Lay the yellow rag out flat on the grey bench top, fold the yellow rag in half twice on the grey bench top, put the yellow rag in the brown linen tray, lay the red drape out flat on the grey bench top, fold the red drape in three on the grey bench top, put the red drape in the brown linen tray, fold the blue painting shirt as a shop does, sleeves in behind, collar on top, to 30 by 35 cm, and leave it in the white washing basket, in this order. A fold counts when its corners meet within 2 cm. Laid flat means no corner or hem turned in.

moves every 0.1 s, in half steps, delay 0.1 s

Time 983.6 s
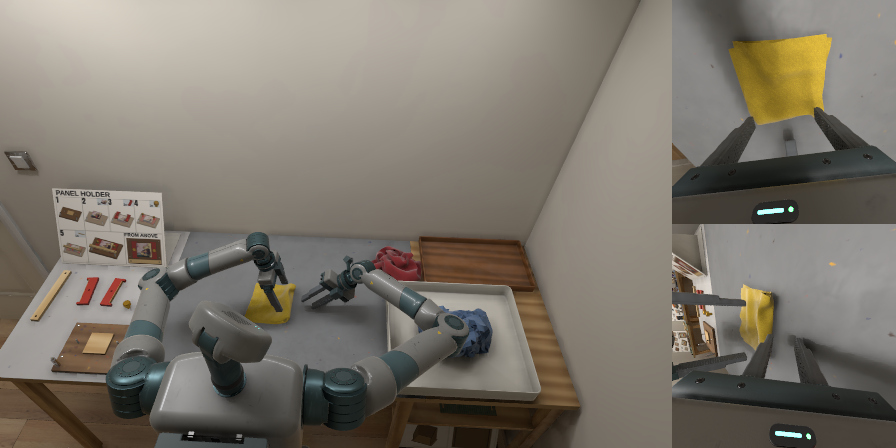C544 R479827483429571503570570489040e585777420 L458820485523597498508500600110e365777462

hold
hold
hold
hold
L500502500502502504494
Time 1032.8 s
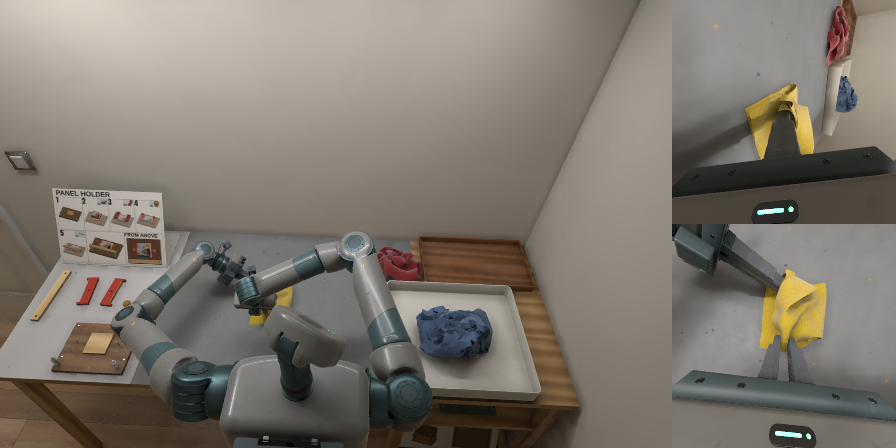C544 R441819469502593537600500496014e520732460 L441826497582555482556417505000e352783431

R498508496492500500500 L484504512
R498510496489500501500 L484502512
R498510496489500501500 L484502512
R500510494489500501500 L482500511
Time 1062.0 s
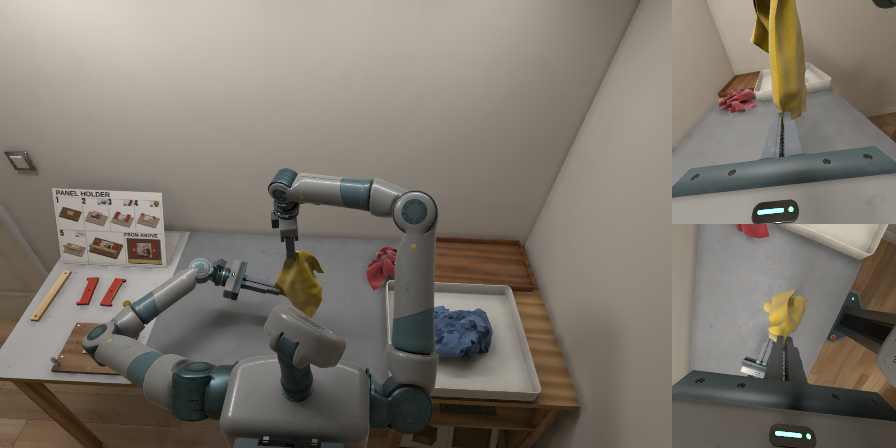C544 R470743467500600500510500400004e549672436 L456796474595529491491500400003e339782414

R518518495500546500500 L478476491501498531500
R521520495500546500500 L480476490501498531500
R522520493501546501500e508486485 L478476491503498532500
R524522492500546500500 L480476487503498532500
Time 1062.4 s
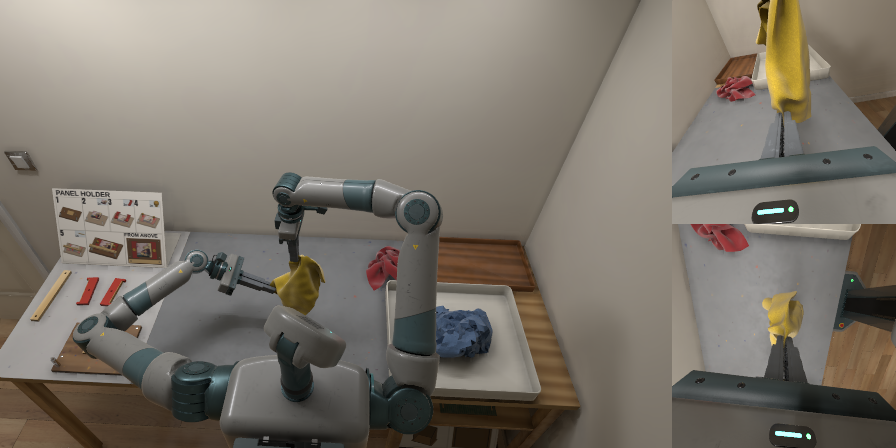C544 R473747466500600500481500402004e552670434 L452792472588547493492500400003e335770415

R521524492500546500500 L480474487503498532500
R522526490500546500500 L479472484502498534500
R525530490500546500500 L478470483502498537500
R531534487500546500500 L476470481502498537500
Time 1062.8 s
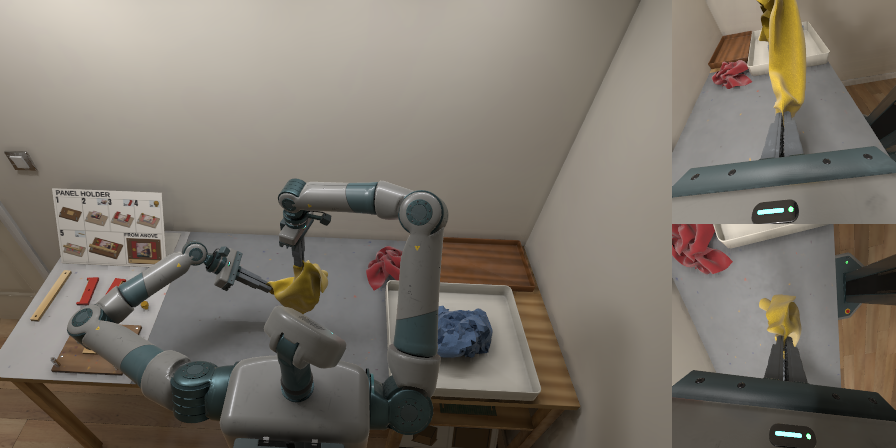C544 R476751465500600500459500409004e553668432 L449789470580560494493500400003e334764417

R535536486500546500500 L476470478502498540500
R535538483500546500500 L476474478502498540500
R532542483500546500500e508488485 L478476477502498540500
R529544483500546500500 L478480477502498540500e517450535
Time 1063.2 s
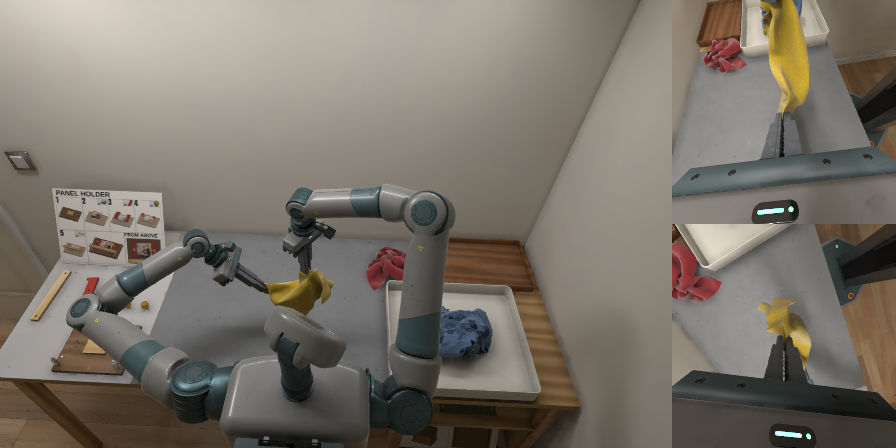C544 R481757463500600500437500422004e556666430 L445784467565576496494500400003e335756421

R526542483500546500500 L478484477502498540500
R523542483501546501500 L479488476503498541500
R522540482500546500500 L482490475502498540500
R517540481500546500500 L483492474502500540500
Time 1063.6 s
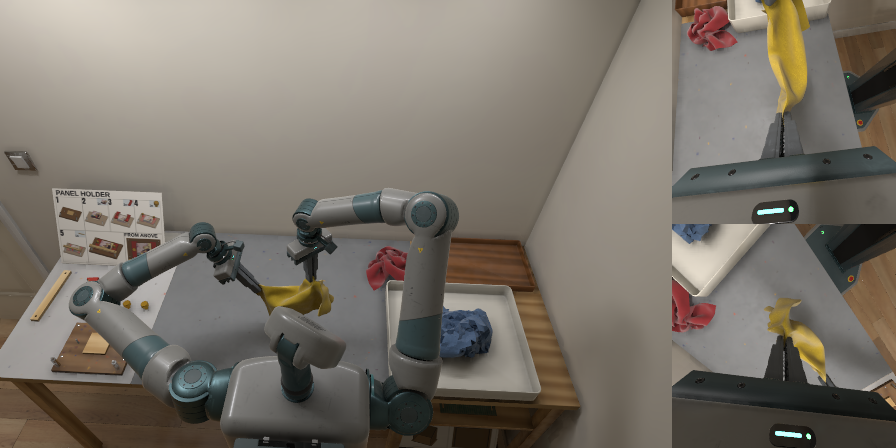C544 R485766460500600500417500444004e556664427 L441782463544590498496500400003e339747428

R516538479500546500500 L483494474502500540500
R515538478500546500500 L483496474502500540500
R513538477500546500500 L485498472501500541500
R510536477500546500500 L487498472501500541500
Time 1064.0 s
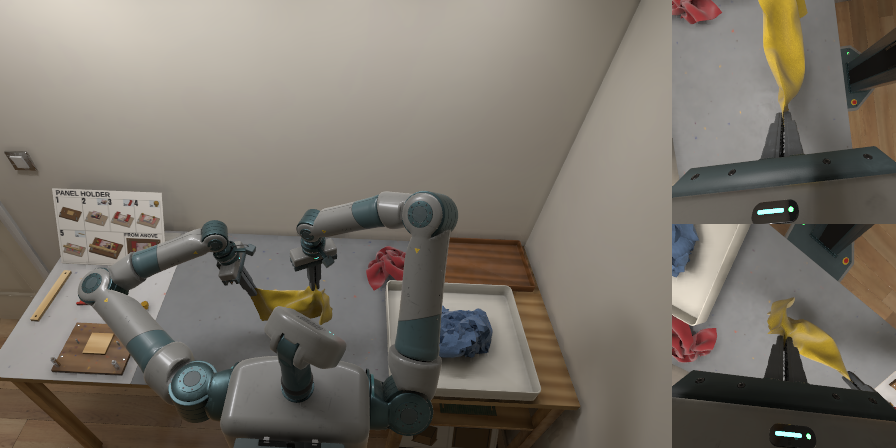C544 R487772457500600500406500467004e554662425 L437782459524597499496500400003e345741435

R509536476500546500500 L489498471501500541500
R507534474500546500500 L489498471502500540500e553450546
R509534473500544500500 L490498472502500540500e552438541
R507526477501536499500 L490496478503500532500e543438531
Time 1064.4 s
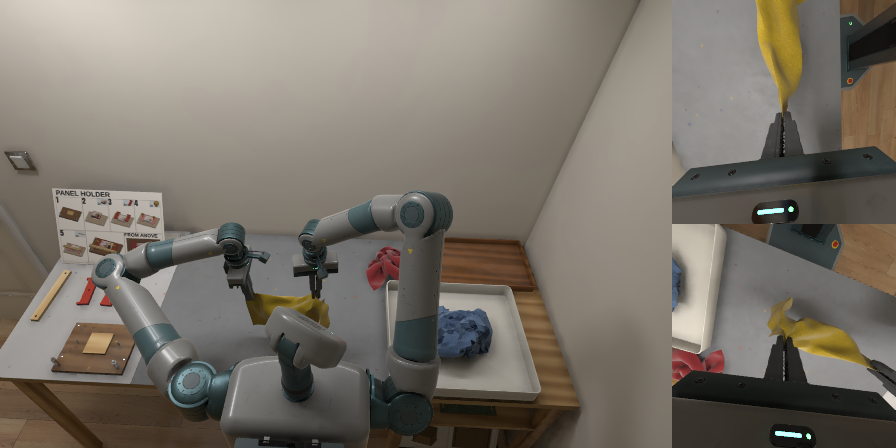C544 R488778454500600500400500493004e549659423 L435782455502600500496500400003e353734442

R506520481501526499500 L494496483501500525500e532450521
R502510489500516500500 L495496490
R501506493
hold
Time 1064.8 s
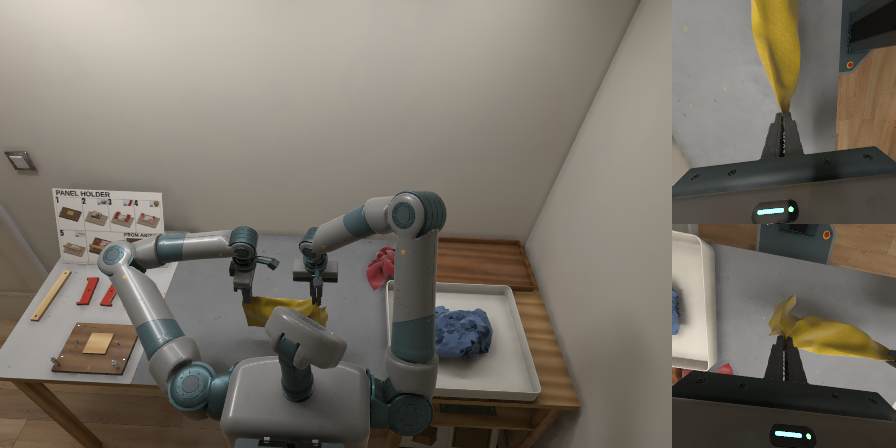C544 R489781452500600500400500504004e546658421 L434782453491600501496500400003e357728445

hold
L503498497
hold
hold
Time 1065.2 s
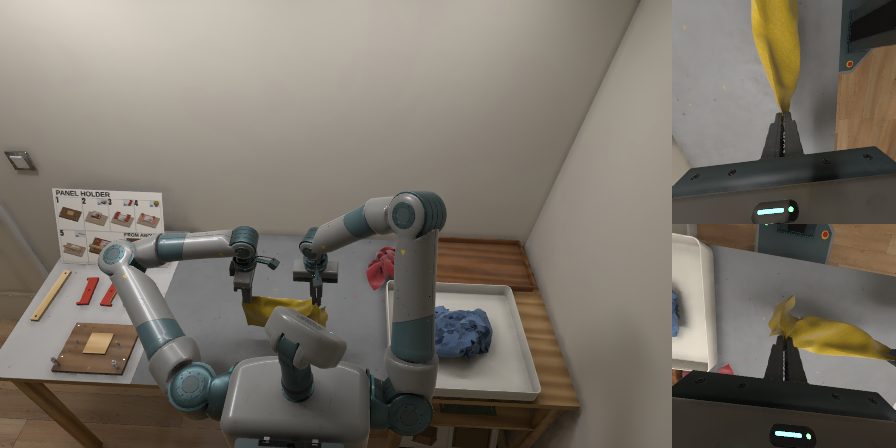C544 R489781452500600500400500505004e546658421 L434782453491600501496500400003e358727445

hold
hold
hold
R499496501502498504500 L501486501e501488499
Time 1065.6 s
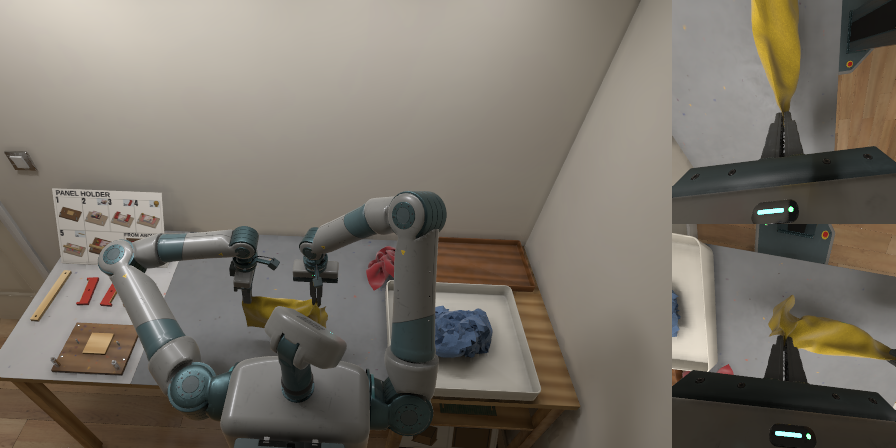C544 R489781452500600500400500504004e546658421 L434782453491600500496500400003e358727445

R496492504502494510500 L502474504e500470494
R492490509502490515500 L501454511e501452490
R489490512502486521500 L502438515
R485488516503482527500 L501426520e503432484
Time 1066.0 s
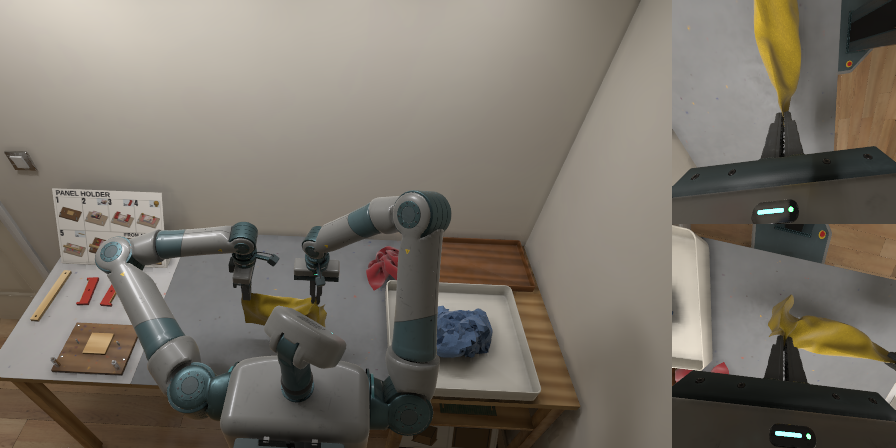C544 R487780453493600501400493500004e551659422 L434776455491600501496500400003e358721444

R482488516504482528500 L500420521e505432483
R481488518506482529500 L500420524e506430481
R481488515506482529500 L501422523e509432481
R481488515506482529500 L503422524
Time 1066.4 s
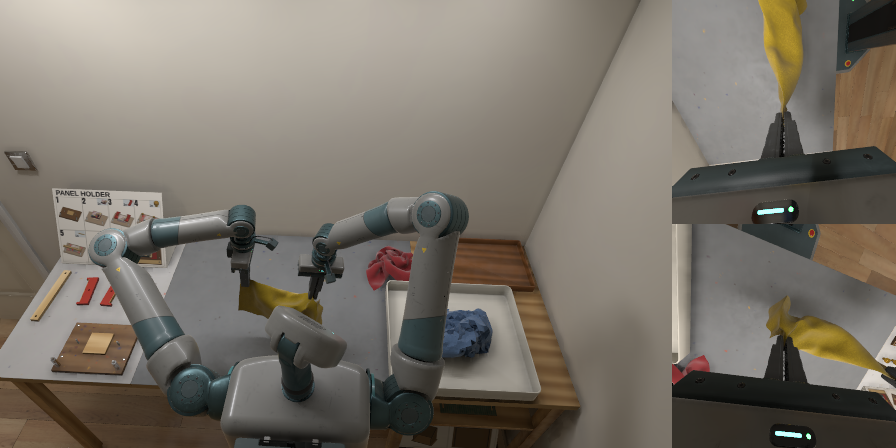C544 R484778456478597501403478489004e562664426 L434763459491600500496500400003e359709441

R482488514507482528500 L501426523500502500500e513440482
R488490510507484522500 L499438518e510448483
R490492508505488518500 L498452511e506456481
L497470506
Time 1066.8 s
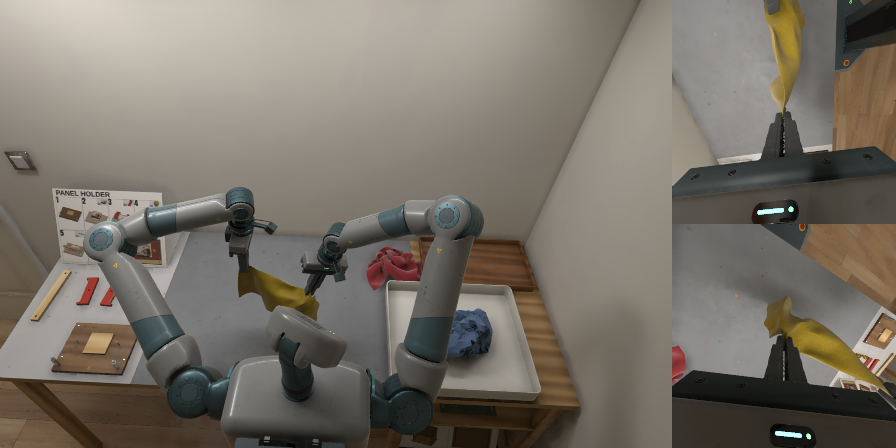C544 R482777458465594502408466479004e572669428 L434753463491600500495500400003e360700437

R497496500
hold
hold
R501498499
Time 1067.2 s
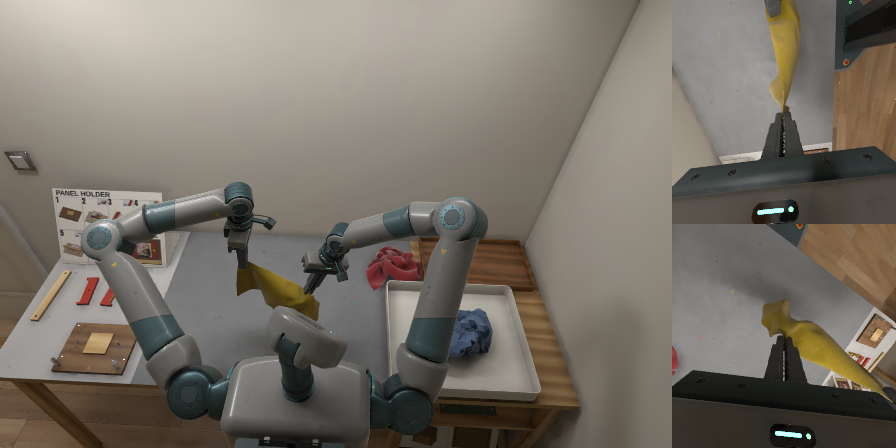C544 R481777459462593502409464478004e574670429 L433751463491600500495500400003e360699437

hold
hold
R501498499500500500536
hold
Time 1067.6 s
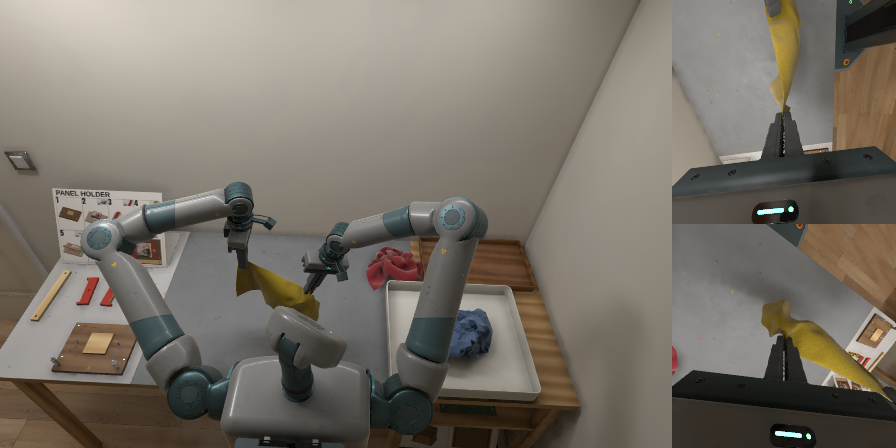C544 R481777459462593502409464478004e574670429 L433751463491600500495500400003e360699437

hold
hold
hold
hold
